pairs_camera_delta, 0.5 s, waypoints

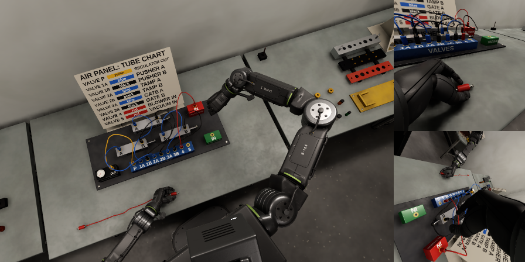R 76 -88 1065, -17 18 97, -70 67 -25, 15, tips 12 20 104, 13 59 106, 5 37 62, -8 34 55, -18 33 50. L -111 293 1182, 69 9 72, 21 93 -31, 10, tips 15 -23 104, 13 -55 105, 5 -37 62, -8 -34 56, -18 -33 50. Base. Camera 1220, -1 -35 -94

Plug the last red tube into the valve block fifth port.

R: position x=+0 y=+0 z=+0 grip=-1 thumb thumb_x=+0 thumb_y=+0 thumb_z=+0 index index_x=+0 index_y=+0 index_z=+0 middle middle_x=+0 middle_y=+0 middle_z=+0 little little_x=+1 little_y=+0 little_z=-1 | L: position x=+0 y=+1 z=+2 rotation rx=-0.1 ry=-0.2 rz=+0.0 grip=-10 thumb thumb_x=-3 thumb_y=-6 thumb_z=+0 index index_x=+0 index_y=+10 index_z=+0 middle middle_x=+0 middle_y=+0 middle_z=+0 ring ring_x=+0 ring_y=+0 ring_z=+0 little little_x=+0 little_y=+0 little_z=+0 | base forward=+0 left=+0 turn_left=+0.0
